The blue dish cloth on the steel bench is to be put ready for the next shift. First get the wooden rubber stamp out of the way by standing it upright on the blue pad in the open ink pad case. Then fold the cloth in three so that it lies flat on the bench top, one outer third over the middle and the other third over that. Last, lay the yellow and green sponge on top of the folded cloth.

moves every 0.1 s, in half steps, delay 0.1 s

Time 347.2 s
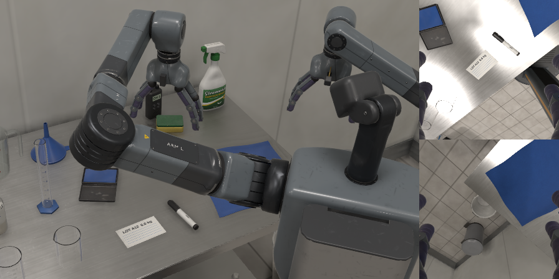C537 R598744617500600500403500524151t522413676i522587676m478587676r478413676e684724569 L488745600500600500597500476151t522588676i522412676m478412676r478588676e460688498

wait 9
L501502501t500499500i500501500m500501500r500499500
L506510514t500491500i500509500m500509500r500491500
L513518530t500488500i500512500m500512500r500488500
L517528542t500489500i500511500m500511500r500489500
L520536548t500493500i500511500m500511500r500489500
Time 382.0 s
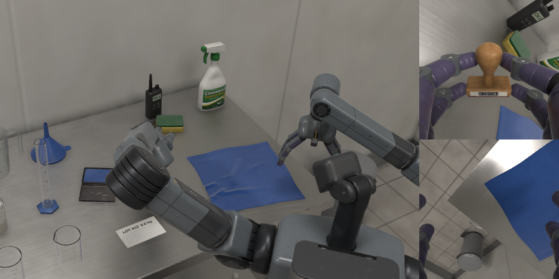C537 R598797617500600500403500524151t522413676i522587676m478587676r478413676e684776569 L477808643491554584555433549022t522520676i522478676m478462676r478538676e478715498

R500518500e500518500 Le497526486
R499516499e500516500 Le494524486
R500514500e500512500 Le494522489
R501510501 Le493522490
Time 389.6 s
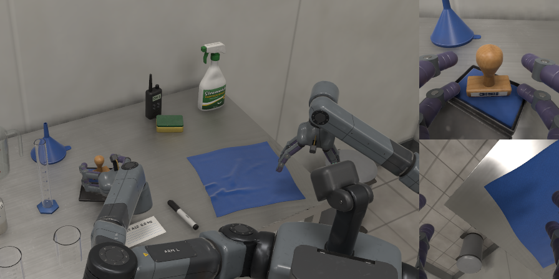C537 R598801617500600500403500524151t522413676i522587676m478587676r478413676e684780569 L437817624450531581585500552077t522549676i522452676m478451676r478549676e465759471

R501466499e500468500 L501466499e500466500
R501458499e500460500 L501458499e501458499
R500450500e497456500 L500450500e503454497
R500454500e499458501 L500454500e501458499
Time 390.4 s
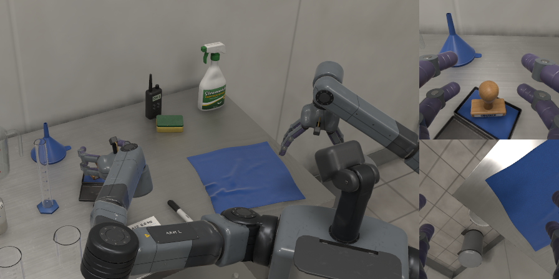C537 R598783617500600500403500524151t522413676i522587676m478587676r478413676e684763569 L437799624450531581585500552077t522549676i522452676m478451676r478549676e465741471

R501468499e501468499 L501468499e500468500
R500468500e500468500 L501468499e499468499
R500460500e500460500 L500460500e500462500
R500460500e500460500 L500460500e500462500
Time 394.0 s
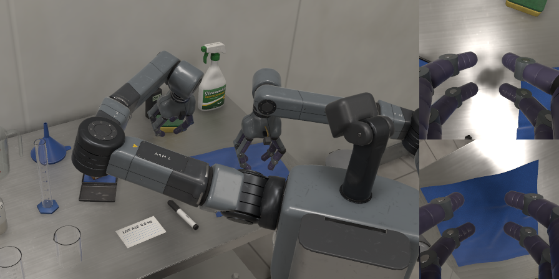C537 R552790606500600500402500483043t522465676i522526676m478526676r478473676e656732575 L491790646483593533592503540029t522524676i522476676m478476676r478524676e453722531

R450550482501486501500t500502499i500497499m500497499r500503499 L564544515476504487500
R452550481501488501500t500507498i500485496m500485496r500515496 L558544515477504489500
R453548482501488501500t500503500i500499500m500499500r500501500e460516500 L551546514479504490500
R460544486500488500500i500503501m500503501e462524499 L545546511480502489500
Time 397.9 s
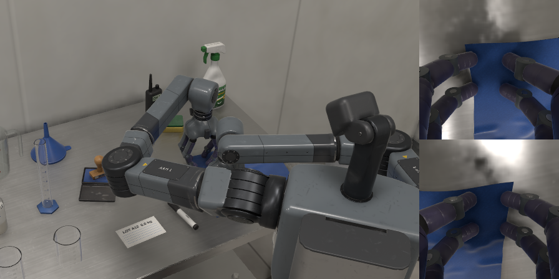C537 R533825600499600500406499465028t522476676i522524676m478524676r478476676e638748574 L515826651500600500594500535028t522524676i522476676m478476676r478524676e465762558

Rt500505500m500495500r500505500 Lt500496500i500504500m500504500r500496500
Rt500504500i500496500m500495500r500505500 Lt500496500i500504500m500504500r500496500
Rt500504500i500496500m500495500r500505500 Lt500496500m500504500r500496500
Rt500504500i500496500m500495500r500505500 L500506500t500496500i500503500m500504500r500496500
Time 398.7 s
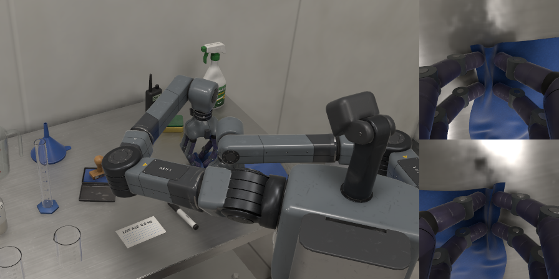C537 R533825600499600500406499465005t522489675i522513675m478511676r478489676e638748574 L515826651501600500594499535008t522513676i522486676m478487676r478513676e465762558

Rt500503500i500496500m500496500r500504500 Lt500495500i500504500m500505500r500495500
R501506501t500503501i500496501m500495500r500505500 Lt500495500i500504500m500505500r500495500
Rt500504501m500494500r500506500 Lt500494500i500505500m500505500r500494500
Rt500505500i500494500m500499499r500501499 L497506500t500499500m500506500r500494500
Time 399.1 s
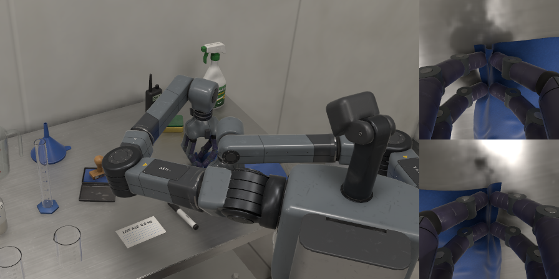C537 R533825600499600500406499465000t522491676i522510676m478509677r478490677e638748574 L515825651501600500594499535002t522509677i522488676m478490676r478510676e465762558

R501508501t500504499i500495498m500494498r500506498 Lt500497499i500502499m500503499r500497499
R500508500t500507496i500489495m500488495r500511495 Lt500493497i500507497m500509496r500491496
R500506500t500510495i500485493m500484494r500516494 Lt500489496i500512495m500513494r500487494
L500508500t500489495i500514494m500515493r500485493
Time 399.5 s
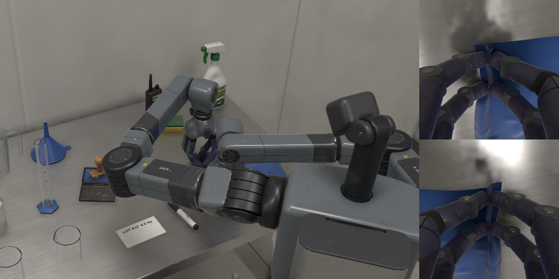C537 R533825600499600500406499465000t522491677i522510677m478508677r478490677e638748574 L515825651501600500594499535000t522508677i522489676m478490677r478509677e465762558

hold
hold
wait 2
R503502500 L499504501
R504496501 L500498500
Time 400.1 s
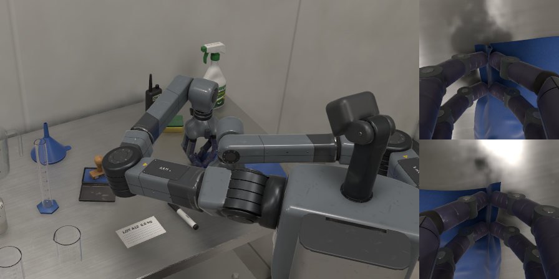C537 R533825600499600500406499465000t522491677i522510677m478508677r478490677e638748574 L515825651501600500594499535000t522508677i522489676m478490677r478509677e465762558

R506490503 L501492501
R507484504 L506484503
R509480503500500497500 L509478503
R511478503 L510478504
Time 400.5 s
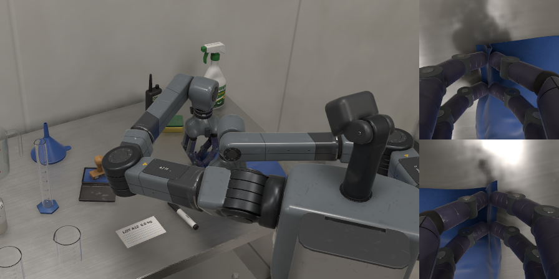C537 R534823601500600500406500465000t522491677i522510677m478508678r478490677e639747574 L516823652501600500594499535000t522508677i522489676m478490677r478509677e465762559

R513480504 L511480506
R516482507 L516484507500502503500
R517484508 L518486507
R516488507500502500500 L518488507
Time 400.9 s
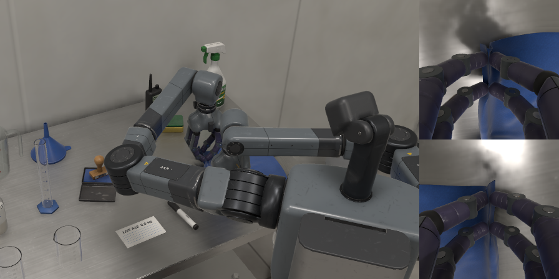C537 R537818602500600500406500465000t522491677i522510677m478508678r478490677e642745575 L519819653500600500594500534000t522508677i522489676m478490677r478509677e467763562

R509494503 L510492504
hold
hold
L500500500
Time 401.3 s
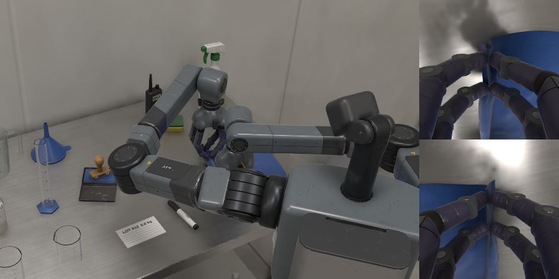C537 R539817603500600500406500466000t522491677i522510677m478508678r478490677e643745575 L520818654499600500594501534000t522508677i522489676m478490677r478509677e468764563

hold
hold
hold
hold
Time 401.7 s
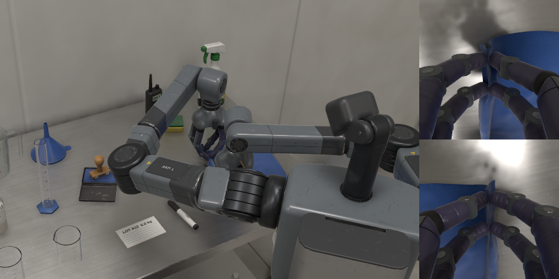C537 R539817603500600500406500466000t522491677i522510677m478508678r478490677e643745575 L520818654499600500594501534000t522508677i522489676m478490677r478509677e468764563

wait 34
R510496501 L510494504
R520494505 L518490507
R526494508 L523492508
R526494508 L524494510
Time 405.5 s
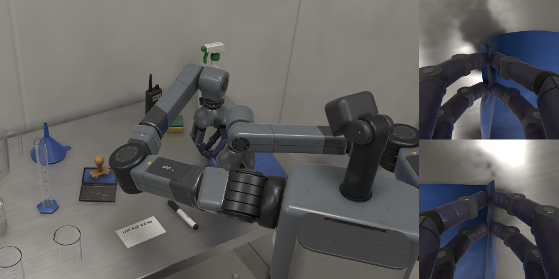C537 R541816604500600500406501466000t522491677i522510677m478508678r478490677e646744575 L523816655500600500594500534000t522508677i522489676m478490677r478509677e470765565

R526496508 L526496511
R526500508 L527498512
R527504510 L528504511500498500500
R526506508 L527504512
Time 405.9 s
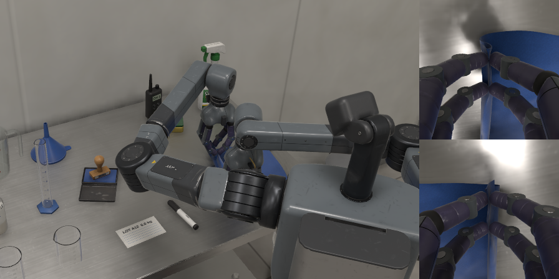C537 R546816606500600500406500466000t522491677i522510677m478508678r478490677e650744575 L528816657499600500594501534000t522508677i522489676m478490677r478509677e473766568

R526510508500498500500 L527510510
R526514508 L526514508501500499500
R526514508 L523514508
R521514507 L521512507
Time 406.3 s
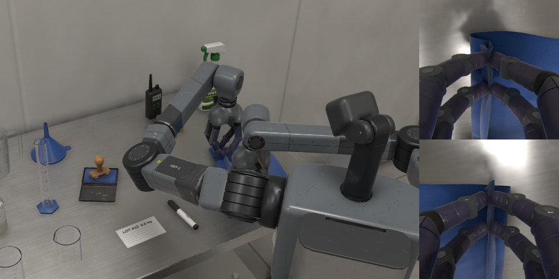C537 R553818608500600500406500465000t522491677i522510677m478508678r478490677e657746575 L534819660500600500594500535000t522508677i522489676m478490677r478509677e478769572

R518514507 L518514507
R517512506 L514514506
R511510503 L511512503
R509510503 L509510503
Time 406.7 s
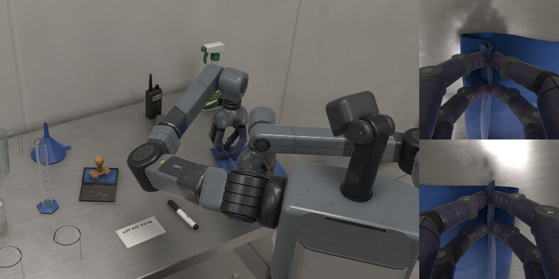C537 R557821609500600500406500465000t522491677i522510677m478508678r478490677e659747575 L538822661500600500594500535000t522508677i522489676m478490677r478509677e481771574

L504506501
hold
hold
hold
R501500499
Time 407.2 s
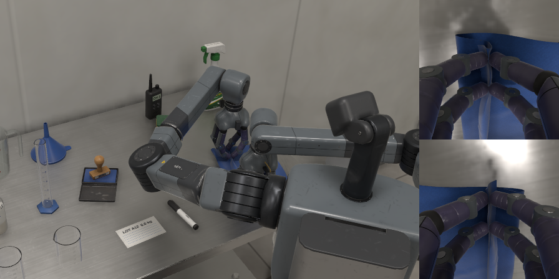C537 R558822610500600500406500465000t522491677i522510677m478508678r478490677e660747574 L539823662500600500594500535000t522508677i522489676m478490677r478509677e481771574

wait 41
R499500499t500508496i500487495m500487494r500513494 L499500499t500491496i500512495m500512494r500487494
Rt500497499i500500498m500500497r500501497 Lt500503498i500500498m500500497r500500497
R504500501t500482499i500516499m500517498r500484498 L504498501t500519499i500484499m500483499r500517499
R511500503t500475500i500525500m500526499r500476499 L513498504t500526500i500476500m500476500r500525500
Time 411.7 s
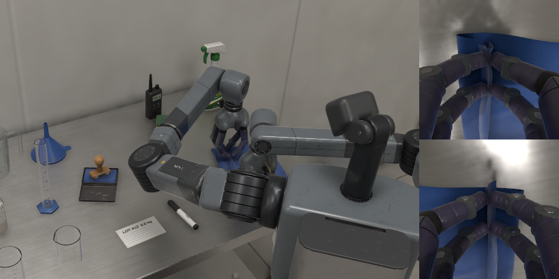C537 R558823610500600500406500465008t522485676i522513675m478512675r478488675e660747574 L539823662500600500594500535008t522514676i522487675m478487675r478512675e481771574

R518500507t500480500r500477500e514492500 L520500505t500521500m500478501r500523501
R521500507i500512500r500487500 L521500507r500512500
R517498506 L518500507t500502500
R511498506 L511498506
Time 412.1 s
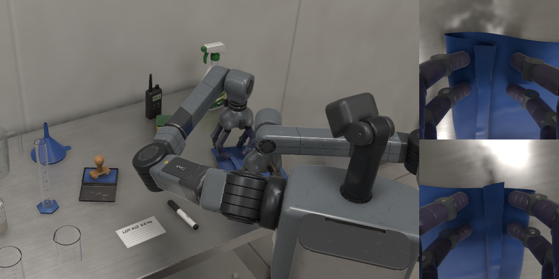C537 R562823611500600500406500465049t522465676i522534676m478534676r478465676e663746574 L543823663500600500594500535050t522535676i522466676m478466676r478534676e484772576

R506500503 L507500501
R503500500
hold
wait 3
R496494499t500507500i500493500m500493500r500506500 L496496496t500493500i500507500m500507500r500494500
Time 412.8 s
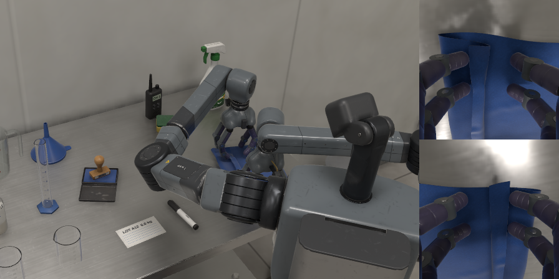C537 R563823611500600500406500465050t522465676i522534676m478535676r478465676e664746574 L544823664500600500594500535050t522534676i522465676m478465676r478534676e485773577

R491490497t500512500i500488500m500488500r500511500 L491492494t500487500i500512500m500512500r500488500
R484492496t500512500i500488500m500488500r500511500 L486490492t500487500i500512500m500512500r500488500
R479496493t500512500i500488500m500488500r500511500 L480494489t500487500i500512500m500513500r500488500
R477500492t500512500i500488500m500488500r500511500 L476498490t500489500i500512500m500513500r500488500
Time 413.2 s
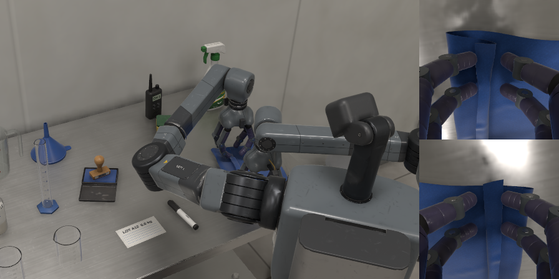C537 R559821610500600500406500465023t522480676i522521676m478522676r478477676e661746575 L541821662500600500594500535021t522519676i522478676m478478676r478522676e482772575

R477502492t500505500i500495500m500495500r500511500 L479500493t500494500i500506500m500506500r500490500
R482506493500500503500t500505500i500494500m500494500r500505500 L483504494t500497500i500506500m500506500r500495500
R487508496t500502500r500505500 L486508494t500496499i500504499m500505499r500497499
R494510497t500508497i500489496m500489496r500509496 L491510497t500491496i500512495m500512495r500490495
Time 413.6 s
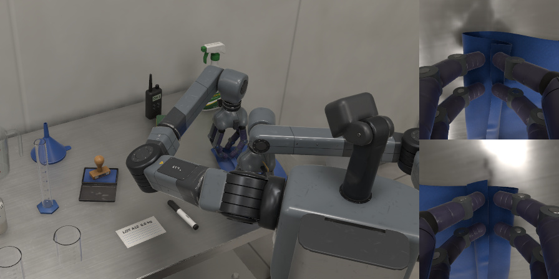C537 R555822609499600500406499465006t522488676i522513676m478513676r478486676e658747575 L537822660500600500594500535005t522511676i522487676m478488676r478513676e479771572

R499510499t500501500i500499500m500498500r500502500 L496510499t500501500i500501500m500501500r500499500
R499506499 Lt500503501
Ri500503501 L500502500
hold
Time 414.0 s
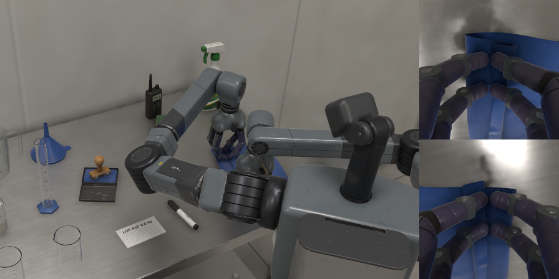C537 R555824609499600500406499465003t522489676i522511676m478511676r478489676e658748575 L536824660500600500594500535003t522511676i522489676m478489676r478511676e479771572

Rt500499500m500501500 Lm500499500
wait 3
R500500500
R500502500 L500502500
R500504500 L500504500
R500504500 L501504499
R501504499 L501504499
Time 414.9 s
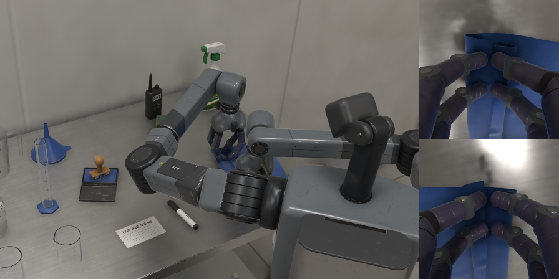C537 R555824609499600500406499465004t522488676i522512676m478512676r478489676e658748575 L536824660500600500594500535003t522511676i522488676m478488676r478511676e479771572

hold
R500502500 L500502500
hold
hold
hold
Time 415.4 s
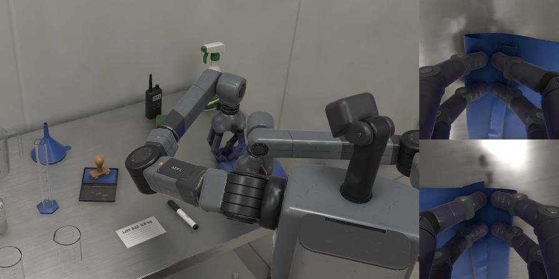C537 R555825609499600500406499465004t522488676i522512676m478512676r478489676e658748575 L536825660500600500594500535003t522511676i522488676m478488676r478511676e479771572

R503500500t500494500i500505500m500505500r500495500 Lt500506500i500495500m500495500r500505500
R509500503t500485500i500513500m500513500r500487500 L509502503t500513500i500487500m500487500r500513500
R514502506t500484500 L514502506t500512500
R517502506t500487500 L516502504
R513502504t500492500i500504501 L513504504t500504500r500505500
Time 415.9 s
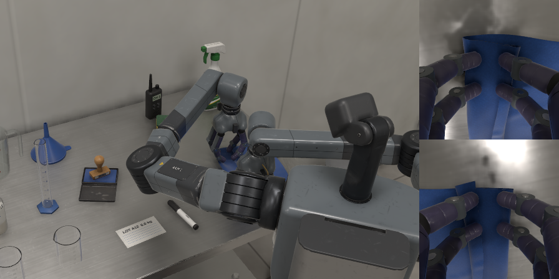C537 R557825610499600500406499465029t522474675i522522675m478522676r478478676e660748574 L538825661500600500594500535026t522523676i522478676m478478676r478522675e480772573

R506502503t500496500
R501504501t500506498i500490497m500489496r500510497 L501502501m500498500r500503501
Rt500520494i500474489m500473489r500525490 L500502500t500502501r500503501
Rt500529489i500461480m500461480r500538481 Li500498500
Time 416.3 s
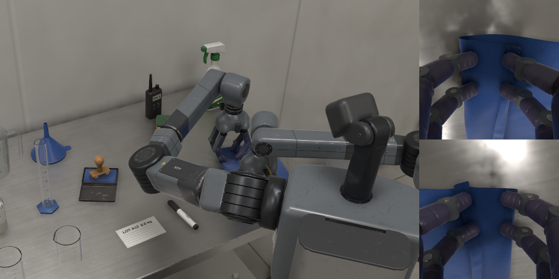C537 R558825610499600500406499465025t522474674i522518674m478518674r478482674e660749574 L539825661500600500594500535029t522525675i522476676m478476676r478524675e481772574

Rt500525490i500469483m500469483r500531483 Lt500501501
Rt500511497i500487495m500481492r500520491 Lr500502501
R500498500t500487506i500524509m500519507r500483506
hold
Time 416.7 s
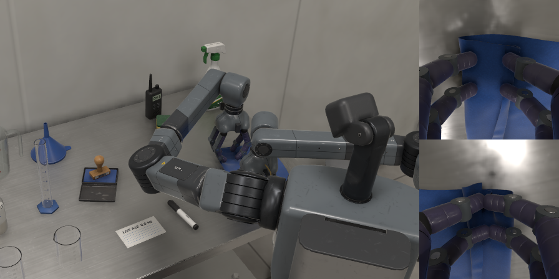C537 R558826610499600500406499465000t522488671i522502668m478506670r478492671e660749574 L539825661500600500594500535030t522525676i522476676m478475676r478525676e481772573

Rt500489504 Li500499501r500502501
Rt500495501
Rt500496501r500497501
Ri500504502 Lr500502501
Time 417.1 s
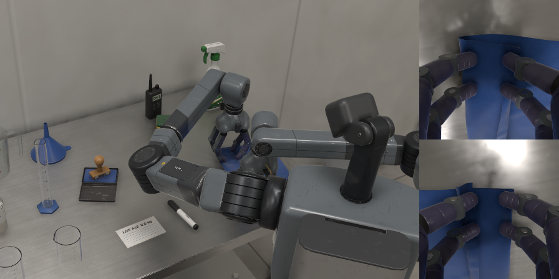C537 R558825610499600500406499465027t522476675i522522675m478524676r478476675e660748574 L539825661500600500594500535030t522525676i522476676m478475676r478525676e481772573

Rt500497501i500505501
Rt500497501i500505502 Li500498500
hold
Ri500505502
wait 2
Rt500498501i500505501
Rt500496501i500506501m500502500r500498500 Lt500502500i500497501m500498500r500504501
R506504503t500487501i500516501m500510500r500489500 L506504503t500512500i500487500m500490500r500514500
R514504506t500476500i500527500m500518500r500481500 L514504506t500523500i500476500m500482500r500525500
R520504505t500476499i500528499m500517500r500482500 L520502508t500523499i500474499r500526499
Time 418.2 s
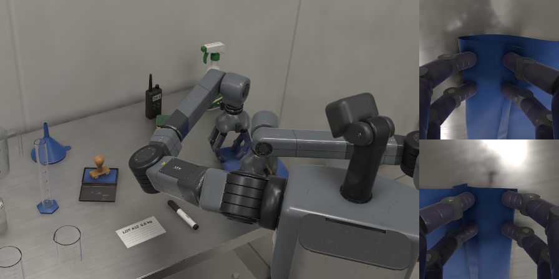C537 R559825611499600500406499465042t522468676i522530676m478529676r478471676e661748574 L540825662500600500594500535043t522532676i522470676m478469676r478530676e482773574

R521504507t500482498i500514499m500512500r500488500 L521502507t500511499i500479499r500521499
R514502506i500498500m500504500r500496500 L513504504t500499500i500487499r500508499
Rt500503500i500490500m500489499r500510499 L504502501t500495501i500494500r500495501
Rt500524498i500471495m500469493r500530493 Lt500496501i500499501r500491501
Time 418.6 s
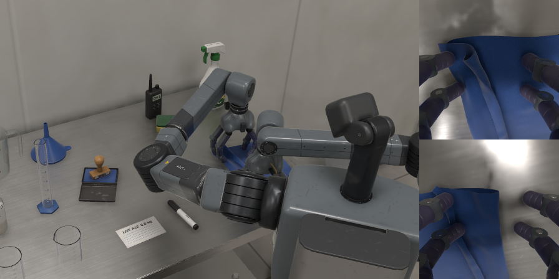C537 R562825612499600500406499465082t522446675i522548676m478543676r478457676e664748574 L544826663500600500594500535081t522546676i522446675m478457676r478552675e484773576

R500502500t500537493i500457487m500455484r500545484 Lt500499500r500498501
Rt500535491i500460485m500460483r500540484 Lt500486498i500522499m500520497r500482498
Rt500520495i500479493m500479493r500521493 Lt500473493i500541492m500539489r500464491
Rt500505501i500499503m500492501r500508501 Lt500466489i500551485m500547482r500453484
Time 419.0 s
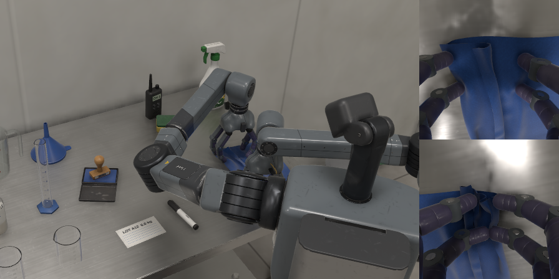C537 R562826612499600500406499465000t522486668i522504663m478506666r478493666e664749574 L544826663500600500594500535059t522535675i522457675m478468674r478538675e484773576

Rt500497505i500509508m500498504r500502504 Lt500477493i500532490m500530489r500470490
Rt500495505i500512508m500501504r500499504 Lt500490500i500509500m500509501r500491500
Rm500502503r500498503 Lt500499504i500494506m500502504r500499503
Rm500502502r500498502 Lt500503504i500491506m500497505r500502503
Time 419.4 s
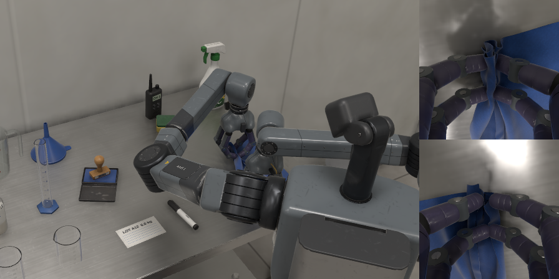C537 R562825612499600500406499465012t522483673i522514672m478507672r478492672e664749574 L544826663500600500594500535003t522512670i522489669m478493669r478514671e484773576

Ri500503502m500502502r500498502 Lt500502503r500502502
Rt500498502i500503502m500502502r500498502 Lt500502502i500495502m500497503r500502502
Ri500503501m500502501r500498501 Li500496501m500498502r500502502
Rr500499501 Lt500501501i500497502m500498502r500502502
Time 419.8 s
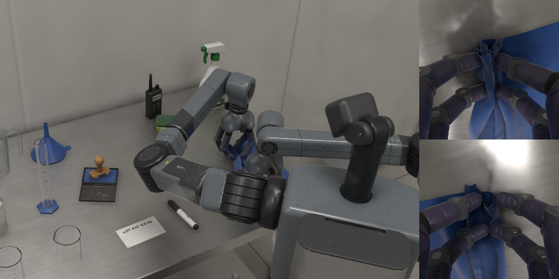C537 R562825612499600500406499465017t522482674i522518675m478509674r478489675e664748574 L544826663500600500594500535014t522514674i522481673m478490673r478517674e484773576

Rt500499501m500501501 Li500497501m500498501r500502501
Lm500498501
hold
Li500499501
Lt500501501i500499501m500497502r500501501
Ri500500501
Lm500498501
Lt500499500
Rt500497501i500501500m500503501r500498501 L500500500t500501500i500499500m500497501r500501500
R501498499t500491501i500507500m500512501r500489501 L499498501t500508501i500494501m500489502r500507500
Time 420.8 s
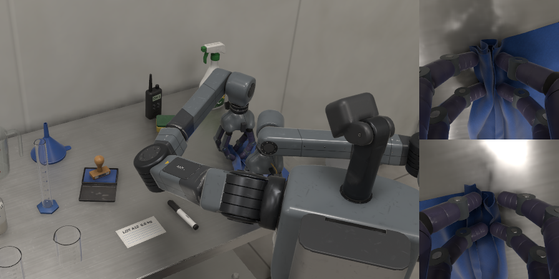C537 R562825612499600500406499465019t522482675i522520676m478510675r478489675e664748574 L544825663500600500594500535019t522516676i522478675m478488675r478520676e484773576

R501494499t500484501i500514500m500523501r500479501 L500492503t500517500i500488500m500479501r500514500
R500490500t500484500i500515500m500524500r500477500 L501488501t500519500i500487501m500477501r500515500
R500486500t500489500 L501484499i500491500m500484500
R500480497t500495500 L501480499
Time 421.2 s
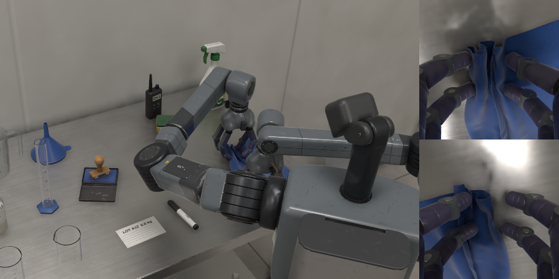C537 R562823612499600500406499465049t522466676i522534676m478532676r478468676e664748574 L544824663500600500594500535049t522534676i522466676m478467676r478534676e484772576

R503476500i500502500 L504474499
R509470503 L510470501
R517466506 L516466507
R524464510 L523466508
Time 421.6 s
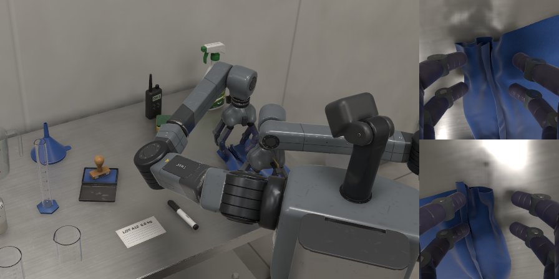C537 R563818612499600500406499465055t522463676i522537676m478537676r478463676e666745574 L545818663500600500594500535055t522537676i522463676m478463676r478537676e486771578

R528470511 L528472508
R533480510 L531480511
R527490510 L526488511
R513494504 L514494506
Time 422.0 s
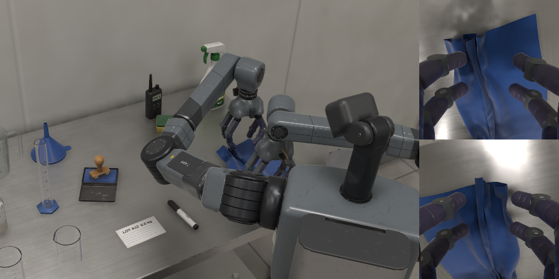C537 R570812614499600500406499465055t522463676i522537676m478537676r478463676e671743573 L551812666500600500594500535055t522537676i522463676m478463676r478537676e491770583

hold
hold
hold
R513502510500496500500t500508500i500493500m500493500r500507500 L506500506500496500500t500492500i500507500m500508500r500492500
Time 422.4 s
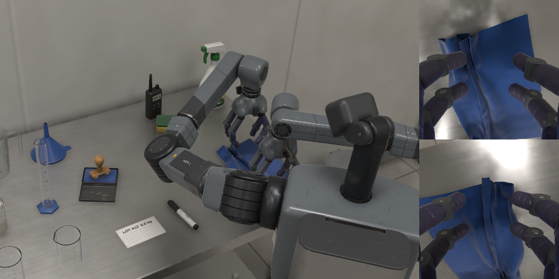C537 R571811614499600500406499465055t522463676i522537676m478537676r478463676e672743573 L552812666500600500594500535055t522537676i522463676m478463676r478537676e491770583

R527502521500492500500t500512500i500488500m500488500r500512500e514492497 L514502514499492501500t500488500i500512500m500513500r500488500
R534504528500488500500t500512500i500488500m500488500r500512500 L519504518499488501500t500488500i500512500m500513500r500488500
R538504532500486500500t500501500i500499500m500499500r500501500 L520506520499488501500t500498499i500502499m500503499r500498499
R544508535499486501500t500505498i500494498m500494498r500506498 L520506522500486500500t500495498i500507498m500507497r500493498
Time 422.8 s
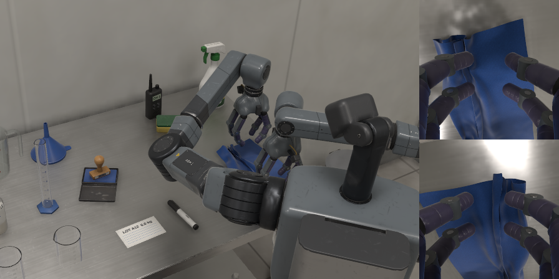C537 R577812619499600500409499458032t522475676i522526676m478526676r478474676e675743572 L555812669500600499591501542031t522525676i522474676m478475676r478526676e496770586

R547510538499486501500t500504500i500496500m500497500r500504500 L520508522501484501500t500499500i500501500m500502500r500499500
R550514538500486500500 L521514521500486503500t500496499i500505499m500506499r500495499
R548518536500486500500t500498501i500502501m500501501r500499501 L521516521500486500500t500495499i500507498m500508498r500492498
R543520534500486500500t500503499i500495499m500495499r500505499 L519520521500486500500t500494498i500509497m500509497r500491497
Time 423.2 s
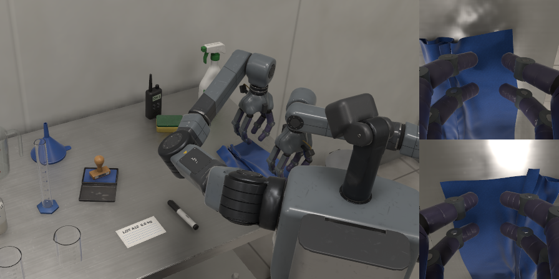C537 R587815628498600499414498448025t522478676i522522676m478524676r478477676e680745570 L560815674499600498586502551025t522522675i522478675m478479675r478522675e503770590

R536522529500486500500t500501500i500499500m500498500r500501500 L516522518501486501500t500501502i500499502m500497502r500501502
R530520524500488500500t500503499i500496499m500497499r500504499e510502496 L511518514501488501500t500502502i500498502m500498502r500502502
R526516517501490501500t500499501i500501501m500500501r500499501 L509514508501490501500t500503501i500495502m500495502r500505502
R516508510 L504508504i500498501m500497501
